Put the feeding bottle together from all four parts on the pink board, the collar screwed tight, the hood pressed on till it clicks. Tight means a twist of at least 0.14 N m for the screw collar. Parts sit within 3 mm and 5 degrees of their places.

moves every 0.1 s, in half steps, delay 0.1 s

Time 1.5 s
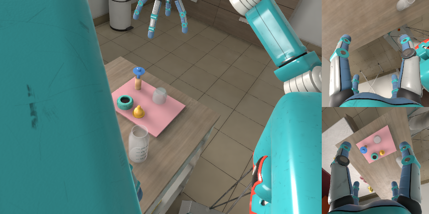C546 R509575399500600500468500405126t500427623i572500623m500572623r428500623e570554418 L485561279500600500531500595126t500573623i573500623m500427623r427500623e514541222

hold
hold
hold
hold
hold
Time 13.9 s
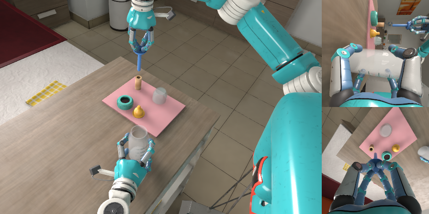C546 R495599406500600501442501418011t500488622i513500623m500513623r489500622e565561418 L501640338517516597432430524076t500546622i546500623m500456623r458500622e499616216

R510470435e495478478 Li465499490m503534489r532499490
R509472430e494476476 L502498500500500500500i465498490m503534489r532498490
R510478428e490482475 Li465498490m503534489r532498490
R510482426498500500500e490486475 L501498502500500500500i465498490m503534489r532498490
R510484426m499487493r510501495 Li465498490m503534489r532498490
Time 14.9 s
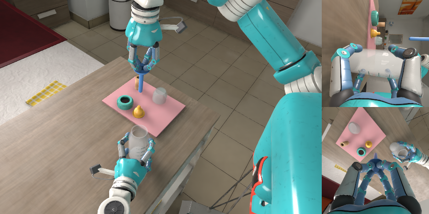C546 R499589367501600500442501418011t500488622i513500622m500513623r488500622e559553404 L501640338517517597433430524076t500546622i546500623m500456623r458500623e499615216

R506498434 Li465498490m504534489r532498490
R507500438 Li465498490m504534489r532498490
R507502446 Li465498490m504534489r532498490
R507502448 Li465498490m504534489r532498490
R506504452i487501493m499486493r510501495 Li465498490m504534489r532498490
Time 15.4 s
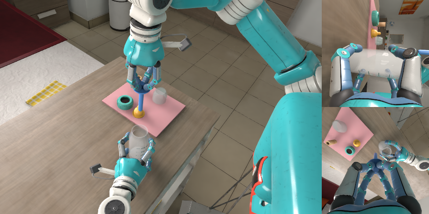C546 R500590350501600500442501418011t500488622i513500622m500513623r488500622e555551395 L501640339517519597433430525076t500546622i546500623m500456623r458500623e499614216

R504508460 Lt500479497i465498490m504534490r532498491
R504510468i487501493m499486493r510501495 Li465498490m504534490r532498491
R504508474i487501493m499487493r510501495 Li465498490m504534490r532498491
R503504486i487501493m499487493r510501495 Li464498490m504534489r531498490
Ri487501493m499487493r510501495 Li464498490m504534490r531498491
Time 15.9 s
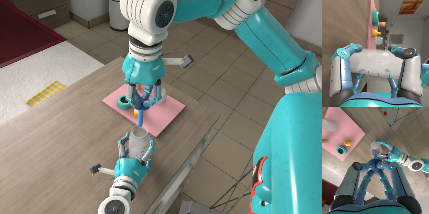C546 R501592339501600500442500418011t500488622i513500622m500513623r488500622e552552389 L501640338517519597433430525076t500546623i546500623m500456623r458500623e499614216

Ri487501493m499486493r510501495 Li464498490m504534490r531498491
Ri487501493m499486493r510501495 Li464498489m504534489r531498490
R502498500i487501493m499486493r510501495 Li464498489m504534489r531498490
R502504500i487501493m498486493r510501495 Li464498489m504534489r531498490
R502512500i487501494m498486493r510501496 Li464498490m504534490r531498491
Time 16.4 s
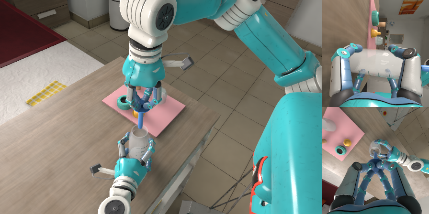C546 R501593339501600500442500418011t500488622i513500622m500513623r488500622e552552389 L501640338517519597433430525076t500546623i545500623m500456623r458500623e499614216

R502520500500500502500i487501494m498486493r510501496e500502506 Li464498490m504534490r531498491
R502524500i487501493m498486493r510501495 Li464498489m504534489r531498490
R502526500i487501493m498486493r510501495 Li465498490m504534489r531498491
R502530500i487501493m498486493r510501495 Li464498489m504534489r531498490
R502532500i487501493m498486492r510501495 Li464498489m504534489r531498490
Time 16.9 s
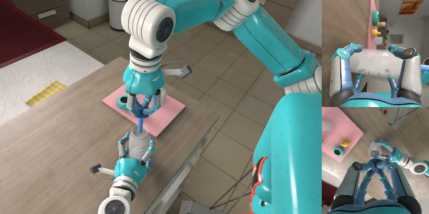C546 R501599339500600500442500418011t500488623i513500623m500513623r488500623e552554391 L501640338517519597433430525076t500546623i545500623m500456623r458500623e498614216

R502534500i487501493m498486492r510501495 Li464498490m504534489r531498491
R502532500500500502500i487501493m498486492r510501495 Li464498490m504534489r531498491
R502530500i487501493m498486493r510501495 Li464498490m504535489r531498491
R502528500i487501493m498486493r510501495 Li464498490m504535489r531498491
R502524500i487501493m498486493r510501495 Li464498490m504535489r531498491
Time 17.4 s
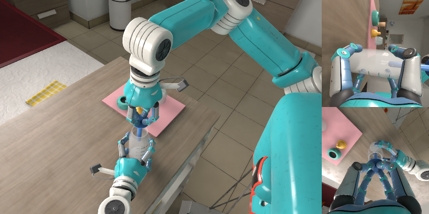C546 R501609339499600500442499418011t500488623i513500623m500513623r488500623e550558393 L501640339517519597433430525076t500546623i545500623m500456623r458500623e498614216

R502520500i487501493m498486492r510501495 Li464498490m504534489r531498491
R502514500i487501493m498486492r510501495 Li465498490m505535489r531498491
R502506500i487501493m498486492r510501495 Li464498490m505535489r531498491
Ri487501493m498486492r510501495e503494503 Li464498490m505535489r531498491
Ri487501493m498486492r510501495 Li464498490m505535489r531498491
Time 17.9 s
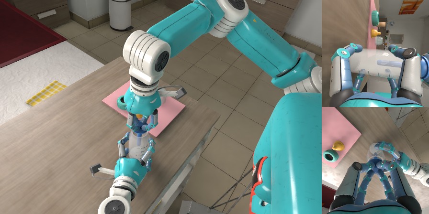C546 R501614339499600500442499418011t500488623i513500623m500513623r488500623e549561394 L501640339517519597433430525076t500546623i545500623m500456623r458500623e498614216

Ri487501493m498486492r510501495 Li464498490m505535489r531498491
Ri487501493m498486492r510501495 Li464498490m505535489r531498491
R502500499i487501493m498486492r510501494 Li464498490m505535489r530498491
R500504498i487501493m498486492r510501494 Li464498490m505534489r530498491
R500508500i487501493m498486492r510501495 Li464498490m505535489r530498491
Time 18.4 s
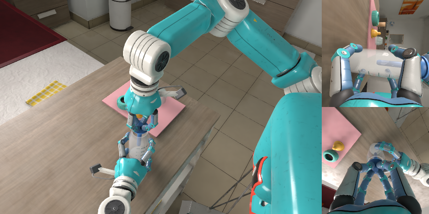C546 R501614339499600500442499418011t500488623i513500623m500513623r489500623e550560394 L501640338517519597433430525076t500546623i545500623m500456623r458500623e498614216

R500510500i487501493m498486492r510501495 Li464498490m505535489r530498491
R502510500i487501493m498486492r510501495 Li464498489m505534489r530498491
R502508500i487501493m498486492r510501495 Li465498490m505534489r530498491
R500506500i487501493m498486492r510501495 Li465498490m505535489r530498491
R500506500i487501493m498486492r510501495 Li464498490m505535489r530498492
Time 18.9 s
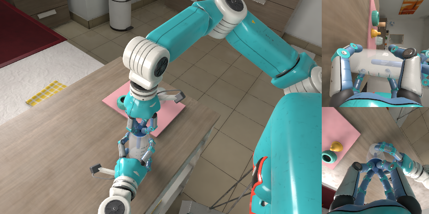C546 R501618339499600500442499418011t500488623i513500623m500513623r488500622e549562395 L501640339517519597433430525076t500546623i545500623m500456623r458500623e498614216

Ri487501493m498486492r510501495 Li464498490m505535489r530497492
Ri487501493m498486492r510501495 Li465498490m505535489r530497492
Ri487501493m498486492r510501495 L502498500500500500500i465497490m505535489r530497491
Ri487501493m498486492r510501495 Li465497490m505535489r530497491
Rt500506497i490501495m498489494r508501496 Li465497490m505535489r530497491
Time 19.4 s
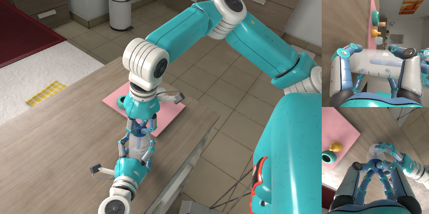C546 R501618340499600500442499418011t500488623i513500623m500513623r488500622e549562395 L501640339517519597433430525076t500546623i545500623m500456623r458500623e498614216

Rt500502499i497500499m499496499r503500499 Li465497490m505535489r530497491
Rt500499500i501500500m500501500r499500500 Li465497490m505535489r530497491
Rt500498500i502500500m500502500r498500500 Li465497490m505535489r530497491
Rt500497500i503500500m500503500r497500500 Li465497490m505535489r530497492
Rt500495500i504500500m500504500r496500500 Li465497490m505535489r530497492
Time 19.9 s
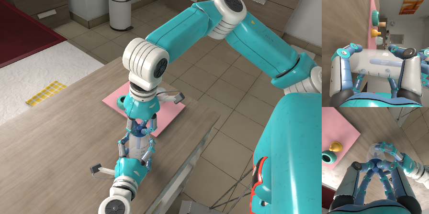C546 R501618339499600500442499418014t500487623i514500623m500514623r487500623e549562395 L501640339517519597433430525076t500546623i545500623m500456623r458500623e498614216

Rt500492500i507500500m500507500r492500500 Li465497490m505535489r530497491
R502500499t500492501i508500501m500508501r492500501 Li465497490m505535489r530497491
Rt500493501i508500501m500507501r492500501 Li465497490m505535489r530497491
Rt500495501i506500501m500506501r494500501 Li465497490m505535488r530497491
Rt500496501i505500501 Li465497490m505535489r530497492
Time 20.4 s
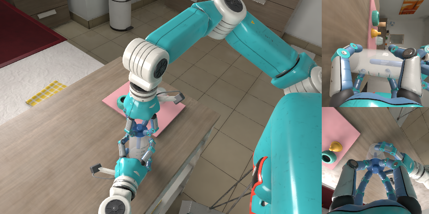C546 R501618339499600500442499418028t500479622i521500622m500521623r480500623e549562395 L501640339517519597434430525076t500546623i545500623m500456623r458500623e498614216

Rt500501500i499500500m500499500r501500500 Li465497490m505535489r530497492
Rt500506498i493500498m500492497r508500497 Li465497490m505535489r530497492
Rt500510497i488500496m500487495r513500495 Li465497490m505535489r530497492
Rt500505498i493500498m500492497r508500497 Li465497490m506535489r530497492
R502498499t500505498i496500498r508500497 Li464497490m506534489r530497492
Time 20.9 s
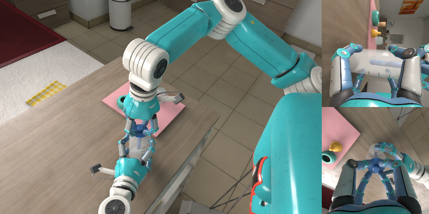C546 R501619340499600500442499418023t500480622i517500621m500516621r480500622e549562395 L501640339517519597434430525076t500546623i545500623m500456623r458500623e498614216

R502490499t500505498i495500498m500497499r509500497 Li464497490m506535489r530497492
R502480499t500506497i494500497m500495498r511500496 Li464497490m506534489r530497492
R500468500t500505498i497500499m500497499r505500498 Li465497490m506534490r529497492
R501464504t500496502i507500503m500508503r492500503e510480500 Li465497490m506534490r529497492
R499462512m500510504 Li465497490m506534489r529497492
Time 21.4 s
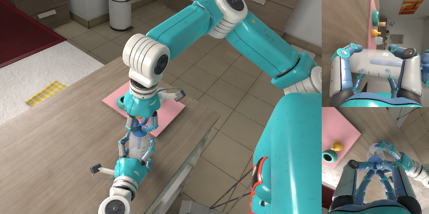C546 R501615339499600500442499418013t500485620i512500619m500511619r489500619e549561394 L501640339517519597433430525076t500546623i545500623m500456623r458500623e498614216

R499462520i507500503 Li464497490m506534489r529497492
R499470531 Li464497490m506535489r529497492
R498476541 Li465497490m506534490r529497492
R498484549 Lt501480497i465497490m506534490r529497492
R497494553 Li465497490m506534489r529497492
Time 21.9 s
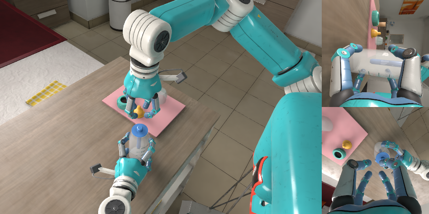C546 R501607346499600500442499418028t500479623i520500623m500521623r480500623e552557398 L501640339517519597433430525076t500546623i545500623m500456623r458500623e499614216

R499504555 Li465497490m506535489r529497492
R498510557500500500500e516506535 Li465497490m506535489r529497492
R497516555e517508533 Li465497490m506534489r529497492
R497522553e513516532 Li465497490m506534489r529497492
R497530553e511520532 Li465497490m506534489r529497492
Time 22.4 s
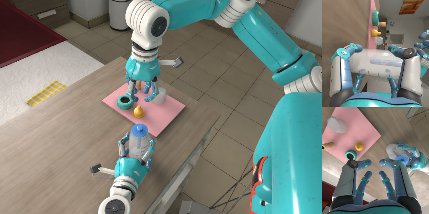C546 R500609362499600499442499418028t500479623i521500623m500521623r479500623e557559407 L501640339517519597433430525076t500546623i545500623m500456623r458500623e499614216

R496534549e511520530 Li465497490m506534489r529497492
R498540541e508520525 Li465497490m506534489r529497492
R497544536 Li465497490m506535489r529497492
R499544531 Li465497490m506534489r529497492
R500546525 Li465497490m506534489r529497492
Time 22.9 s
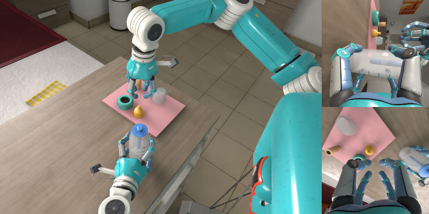C546 R499620374499600499442499418028t500479623i521500623m500521623r479500623e560565415 L501640339517519597433430525076t500546623i545500623m500456623r458500623e498614216

R501548519 Li465497490m506534489r529497492
R501546511 Li465497490m506535489r529497492
R500542506500500498500 Li465497490m506534489r529497492
R499540504 Li465497490m506534489r529497492
R500534502 Li465497490m506535489r529497492
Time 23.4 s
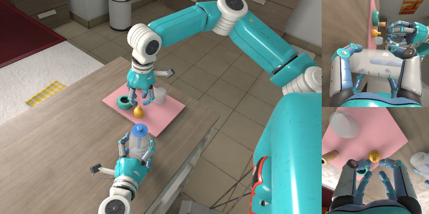C546 R499633379500600499442499418028t500479623i521500623m500521623r479500623e560572418 L501640339517519597433430525076t500546623i545500623m500456623r458500623e498614216

R502530500e496508499 Li465497490m506534489r529497492
R502526499 Li465497490m506534489r528497492
R502518499 Li465497490m506534489r528497492
R502510500 Li464497490m506535489r528496492
Li465497490m506534489r528496492
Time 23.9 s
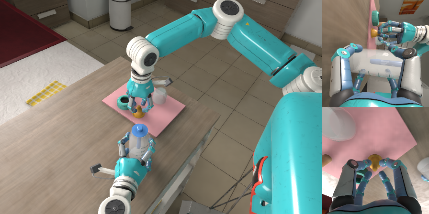C546 R499642379500600499442500418028t500479623i521500623m500521623r479500623e559575418 L501640339517519597433430525076t500546623i545500623m500456623r457500623e499614216

Li465497490m506534489r528496492
Li465497490m506534489r528496492
Rt500504500i497500500m500497500r503500500 Li465497490m506534489r528496492
Rt500505500i496500500m500496500 Lt501480497i465497490m507534489r528496492
Rt500505500i496500500r504500500 Lt501480497i465496490m507534489r528496492
Rt500505500i496500500m500496500r504500500 Lt501480497i465496490m507534489r528496492
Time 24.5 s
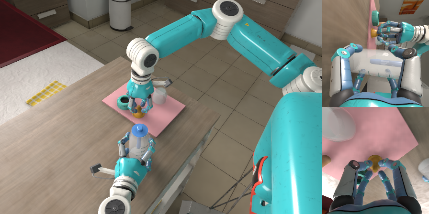C546 R499642379500600499442500418022t500483623i518500623m500518623r482500623e559575418 L501640339517519597433430525076t500546623i545500623m500456623r457500623e499614216

Rt500505500i496500500m500496500r504500500 Lt501480497i465496490m507534489r528496492
Rt500505500i496500500m500496500r504500500 Lt501480497i465496490m507534489r528496492
Rt500505500i495500500m500496500r504500500 Lt501480497i465496490m507534489r528496492
Rt500505500i495500500m500495500r504500500 Lt501480497i465496490m507534489r528496492
Rt500505500i495500500m500495500r504500500 Lt501480497i465496490m507534489r528496492
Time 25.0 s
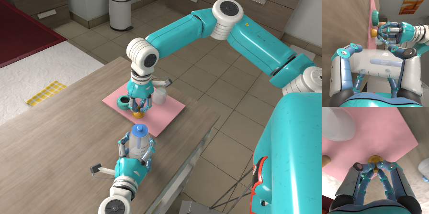C546 R499642379500600499442500418010t500490623i512500623m500513623r487500623e559575418 L501640339517519597433430525076t500546623i545500623m500456623r457500623e499614216

Rt500500499i495500500m500500499r504500500 Lt501480497i465496490m507534489r528496492
Rt500503498i497500498m500496498r502500499 Lt501480497i465496490m507534489r528496492
Rt500507496i493500495m500491495r507500496 Lt501480497i465496490m507534489r528496492
Rt500510495i488500493m500486493r512500493 Lt501480497i465496490m507534489r528496492
Rt500510495i487500493m500485493r513500493 Lt501480497i465496490m507534489r528496492
Rm500485492 Lt501480497i465496490m507534489r528496492
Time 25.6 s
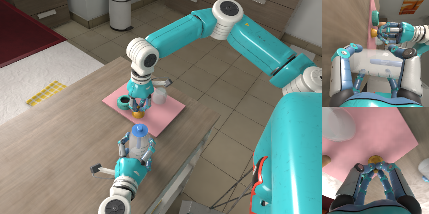C546 R499642379500600499442500418007t500492623i510500623m500512623r489500623e559575418 L501640339517519597433430525076t500546623i545500623m500456623r457500623e499614216

Lt501480497i465496490m507534489r528496492
Li465496490m507534489r528496492
Li465496490m507534489r528496492
Li465496490m507534489r528496492
Li465496490m507534489r528496493
R500488500 Lt501481497i465496490m507534489r528496493
R500478500 Lt501481497i465496490m507534489r527496493
R500470498 Lt501481497i465496490m507534489r527496492
R502466499 Lt501481497i465496490m507534489r527496492
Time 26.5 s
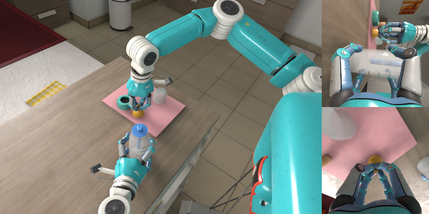C546 R498640379500600499442499418007t500492623i509500623m500512623r489500623e559575418 L501640339517519597433430525076t500546623i545500623m500456623r457500623e499614216

R502460499 Lt501481497i465496490m507534489r527496492
R502456499 Lt501481497i465496490m507534489r527496493
R501450496 Lt501481497i465496490m507534489r527496493
R501448496 Lt501481497i465496490m507534489r527496493
R502446492 Lt501481497i465496490m507534489r527496493
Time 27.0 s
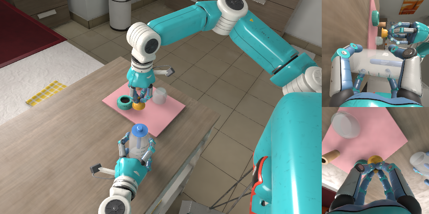C546 R499629379500600499442499418007t500492623i509500623m500512623r489500623e560570418 L501640339517519597433430525076t500546623i545500623m500456623r457500623e499614216

R501444488e499472485 Lt501481497i465496490m507534489r527496493
R502444482e502470484 Lt501481497i465496490m507534489r527496493
R503444478 Lt501481497i465496490m507534489r527496493
R505444472 Lt501481497i465496490m507534489r527496493
R505448464 Lt501481497i465496490m507534489r527496493
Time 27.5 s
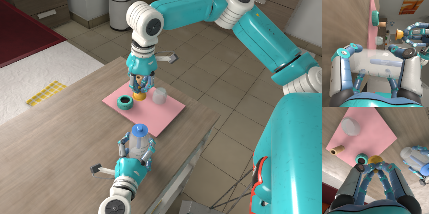C546 R499615375500600499442499418007t500492623i509500623m500512623r489500623e560563414 L501640339517519597433430525076t500546623i545500623m500456623r457500623e498614216

R506454458 Lt501481497i465496490m507534489r527496493
R505458454 Lt501481497i465496490m507534489r527496493
R507466448 Lt501481497i465496490m508534489r527496493
R507472446 Lt501481497i465496490m507534489r527496493
R507478446e490482467 Lt501481497i465496490m508534489r527496493
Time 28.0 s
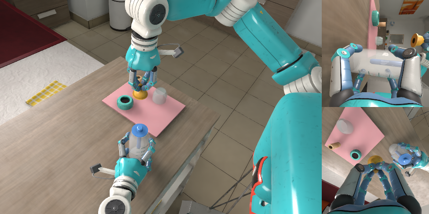C546 R500603364500600500442500418007t500492623i509500623m500512623r489500623e558558407 L501640339517519597433430525076t500546623i545500623m500456623r457500623e498614216

R507482448 Lt501481497i465496490m508534489r527496493
R505488448 Lt501481497i465496490m508534489r527496493
R505494448 Li465496490m508535489r527496493
R506500452 Lt501481497i465496490m508534489r527496493
R505504456 Lt501481497i465496490m508534489r527496493
